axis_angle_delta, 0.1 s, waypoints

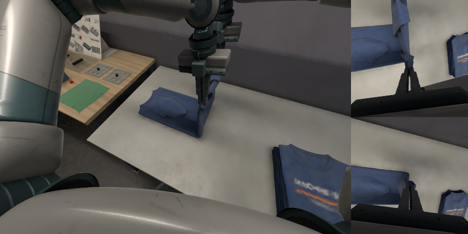R 650 -111 257, -6 -18 -98, -29 -94 19, 4. L 437 -45 258, -6 -18 -98, -29 -94 19, 6. Base. Camera 129 11 566, 58 8 -81, 14 -99 0

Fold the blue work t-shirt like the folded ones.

right position: -2.4 -4.4 0.0; rotation: 0.32 -0.26 0.91 2.5; gripper: 0.0
left position: -2.4 -4.4 0.0; rotation: 0.32 -0.08 0.94 2.5; gripper: 0.4
base: 1.5 2.3 0.9
